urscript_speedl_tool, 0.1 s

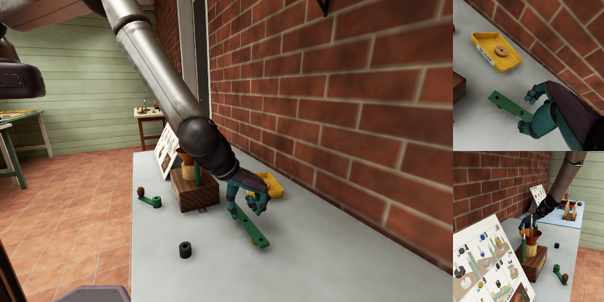R 44 298 435, 0 100 0, 92 0 39, 44, tips 15 17 124, 24 76 125, 7 76 125, -10 40 66, -22 39 59. Base. Camera 348, 0 31 95, 100 2 0

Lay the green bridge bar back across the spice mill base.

speedl(in_tool([-0.001, 0.000, 0.055, 0.00, 0.00, 0.00]), a=5)
rq_move(138)
set_thumb([0.000, 0.000, 0.000])
set_index([0.000, 0.000, 0.000])
set_middle([0.000, 0.000, 0.000])
set_ring([0.000, 0.000, 0.000])
set_little([0.000, 0.000, 0.000])
set_base([0.000, 0.000, 0.00])
